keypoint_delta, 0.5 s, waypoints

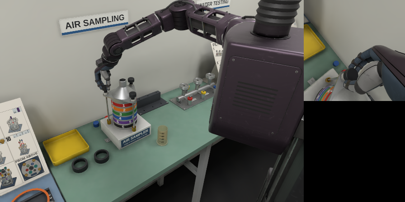R -185 459 814, 14 98 -11, -76 18 63, 23, tips 13 21 104, 20 56 105, 5 57 104, -8 35 47, -18 35 43. Base. Camera 1487, 1 54 84, 100 -1 0

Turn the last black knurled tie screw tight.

R521500508422504486497498487t500502500i500499500m500499500r499500500l501499501 B500500500
